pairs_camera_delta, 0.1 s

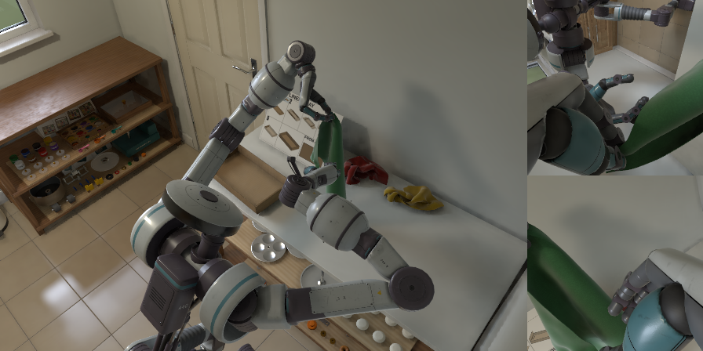R 202 -26 1582, -4 -20 98, 99 -10 2, 41, tips 21 27 153, 30 89 155, 6 89 154. L 238 -216 1564, 79 62 -3, 61 -77 19, 0, tips 21 -53 154, 31 -65 155, 5 -62 155. Base. Camera 2293, -6 -71 -71

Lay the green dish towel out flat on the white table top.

R: position x=+6 y=-7 z=+30 rotation rx=-0.1 ry=+0.0 rz=+0.0 grip=-1 thumb thumb_x=+0 thumb_y=+0 thumb_z=+0 index index_x=+0 index_y=-1 index_z=+0 middle middle_x=+0 middle_y=+0 middle_z=+0 | L: position x=+0 y=+0 z=+0 grip=+1 thumb thumb_x=+2 thumb_y=-20 thumb_z=-8 index index_x=-2 index_y=+15 index_z=-6 middle middle_x=+1 middle_y=+8 middle_z=-4
